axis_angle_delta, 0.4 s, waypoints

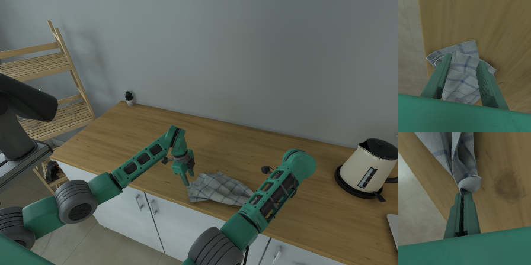R 593 -489 922, 0 15 -99, 98 -18 -3, 2. L 583 -136 911, -1 -20 -98, 100 -2 -1, 45. Base. Camera 75 -403 1655, 71 30 -63, 37 -93 -3

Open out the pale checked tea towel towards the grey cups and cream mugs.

right position: 0.0 0.0 0.0; rotation: 0.38 0.12 0.92 0.1; gripper: 0.0
left position: 1.1 -2.7 -3.9; rotation: -0.16 -0.26 -0.95 1.7
base: 0.0 0.0 0.0
